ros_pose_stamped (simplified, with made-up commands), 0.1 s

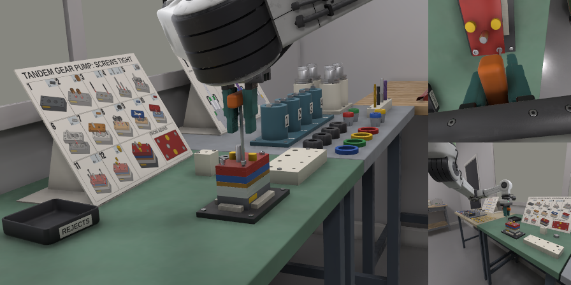R 653 -186 997, 0 0 -100, -95 31 0, 21. Base. Camera 612 724 1169, 10 -97 -21, -99 -8 -6
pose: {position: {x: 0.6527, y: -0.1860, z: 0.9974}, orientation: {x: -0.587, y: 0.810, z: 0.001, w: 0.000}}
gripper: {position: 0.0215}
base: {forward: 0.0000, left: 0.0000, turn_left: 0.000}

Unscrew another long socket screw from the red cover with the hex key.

pose: {position: {x: 0.6529, y: -0.1860, z: 0.9991}, orientation: {x: -0.572, y: 0.820, z: 0.001, w: 0.000}}
gripper: {position: 0.0001}
base: {forward: -0.0002, left: 0.0000, turn_left: 0.000}
